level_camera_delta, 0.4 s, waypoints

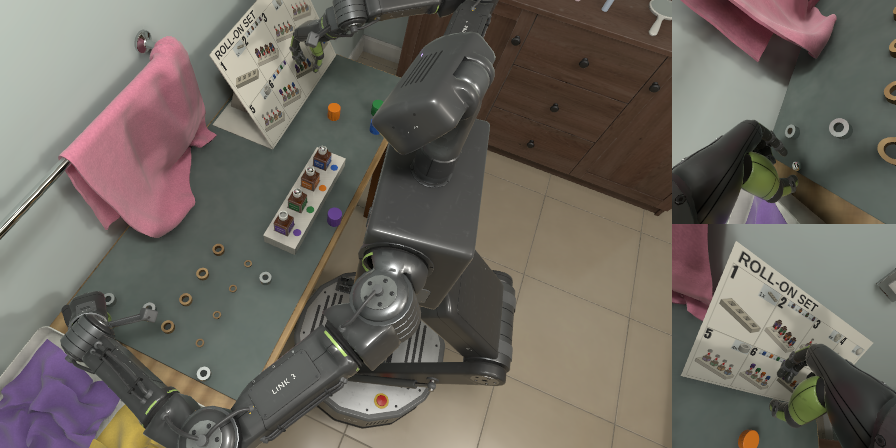R -19 854 952, 0 100 -1, -77 1 64, 33, tips 15 23 124, 23 71 125, 6 71 125, -10 41 66, -21 39 60. L -436 1007 309, -18 98 -9, 43 0 -90, 18, tips 15 -24 125, 15 -70 126, 7 -43 74, -10 -40 66, -21 -39 60. Base. Camera 1836, 5 87 49, 100 -6 0

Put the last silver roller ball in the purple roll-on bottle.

R500500500500500500501t500500500i500500500m500500501r500500500l500499500 L498522504500500500499t500500500i500500500m500500500r500500500l501500499 B500500500
